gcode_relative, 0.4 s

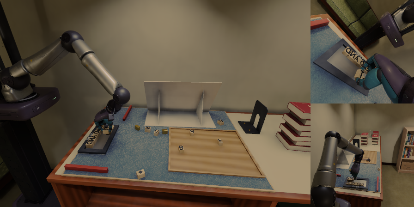R 499 -38 63, -1 21 -98, -100 -3 0, 15, tips 15 25 124, 15 65 125, 7 45 63, -10 43 56, -22 42 51. Base. Camera 825 -684 544, -9 89 -44, 100 10 -1

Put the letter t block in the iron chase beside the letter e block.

G91 G1 X1.0 Y3.9 Z-15.1 A0.2 B-0.1 C-0.3 S0.5
